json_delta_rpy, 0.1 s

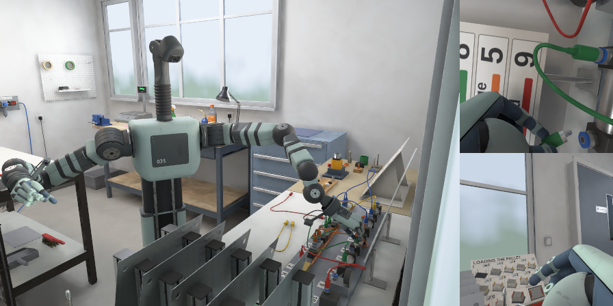R 446 -388 319, 56 72 -41, 81 -38 46, 17, tips 12 19 105, 13 60 105, 5 37 62, -8 34 55. L 620 491 102, -1 52 -85, -94 -29 -17, 2, tips 11 -28 105, 14 -48 106, 6 -37 55, -8 -36 48. Base. Camera 1324 -255 632, -89 38 -25, 39 92 -1

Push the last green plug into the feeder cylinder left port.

{"left": {"position": {"x": -0.4, "y": -2.2, "z": 1.1}, "rotation": {"roll": 3.4, "pitch": 1.7, "yaw": -0.7}, "grip": 0.00}}
